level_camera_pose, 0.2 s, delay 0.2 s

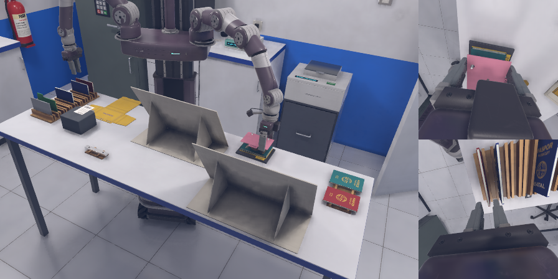R -721 776 1795, 8 100 -4, -47 0 -88, 24. L 279 848 1244, -1 100 0, -48 -1 -88, 89. Base. Camera 915, 2 56 83, 100 -3 0
R320694699508600496453500412024 L570712561499600500452499412089 B500500500

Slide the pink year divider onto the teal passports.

R320695699 L570713561499600499452499412078
